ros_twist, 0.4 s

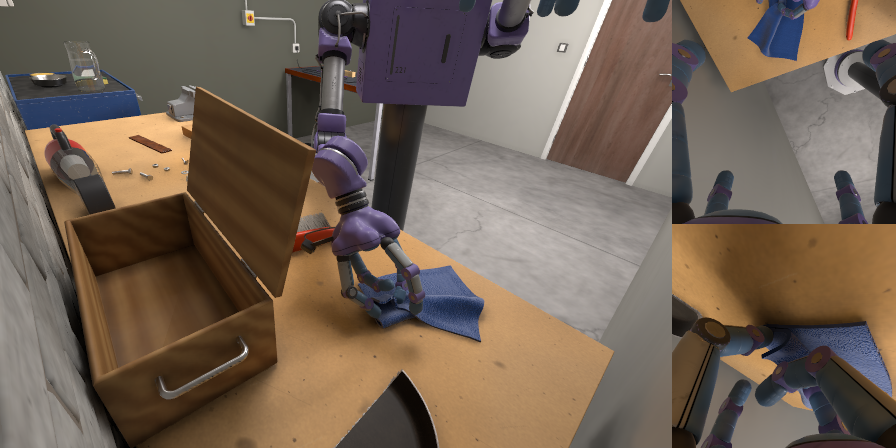R 760 -184 25, 49 34 -80, -57 82 0, 38, tips 0 -29 179, -23 0 138, -1 28 178, -72 0 179. L 685 -7 500, 0 0 -100, -44 -90 0, 195, tips 0 110 179, 110 0 179, 0 -110 179, -110 0 179. Camera 1196 -324 478, -84 7 -54, 5 100 5

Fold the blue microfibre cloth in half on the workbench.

right_twist: {linear: {x: 0.001, y: 0.012, z: 0.071}, angular: {x: 0.00, y: 0.00, z: 0.06}}
right_gripper: {position: 0.040}
right_thumb: {thumb_x: 0.000, thumb_y: 0.000, thumb_z: 0.000}
right_index: {index_x: 0.000, index_y: 0.000, index_z: 0.000}
right_middle: {middle_x: 0.000, middle_y: 0.000, middle_z: 0.000}
right_ring: {ring_x: 0.000, ring_y: 0.000, ring_z: 0.000}
left_twist: {linear: {x: 0.000, y: 0.000, z: 0.000}, angular: {x: 0.00, y: 0.00, z: 0.00}}
left_gripper: {position: 0.195}
left_thumb: {thumb_x: 0.000, thumb_y: 0.000, thumb_z: 0.000}
left_index: {index_x: 0.000, index_y: 0.000, index_z: 0.000}
left_middle: {middle_x: 0.000, middle_y: 0.000, middle_z: 0.000}
left_ring: {ring_x: 0.000, ring_y: 0.000, ring_z: 0.000}
